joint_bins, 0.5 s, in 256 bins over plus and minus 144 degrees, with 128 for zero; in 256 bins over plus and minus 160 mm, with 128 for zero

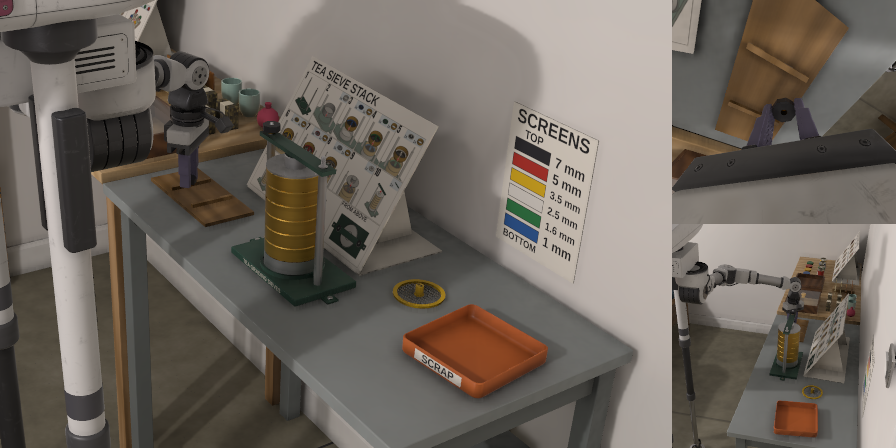R joints -88 81 97 75 97 81 63, 625 461 53, 0 0 -100, -77 -64 1, 29. Torso joints 682. Base. Camera -329 -1234 959, 55 70 -46, 80 -60 5

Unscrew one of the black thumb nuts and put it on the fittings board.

128 127 127 128 129 129 128 43 128 128 128 128
